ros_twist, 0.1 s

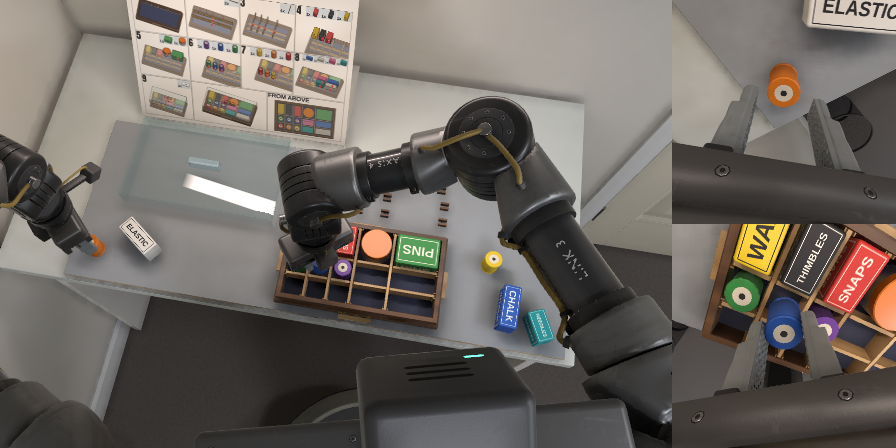R 430 74 89, 0 0 -100, 40 -92 0, 30. L 507 489 80, 0 0 -100, -86 -51 0, 44. Base. Camera 103 57 1113, 35 -2 -93, -8 -100 -1

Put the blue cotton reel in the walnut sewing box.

right_twist: {linear: {x: 0.000, y: -0.001, z: -0.020}, angular: {x: 0.00, y: 0.00, z: 0.00}}
right_gripper: {position: 0.026}
left_twist: {linear: {x: 0.000, y: 0.000, z: 0.000}, angular: {x: 0.00, y: 0.00, z: 0.00}}
left_gripper: {position: 0.044}
cmd_vel: {linear: {x: 0.000, y: 0.000}, angular: {z: 0.00}}
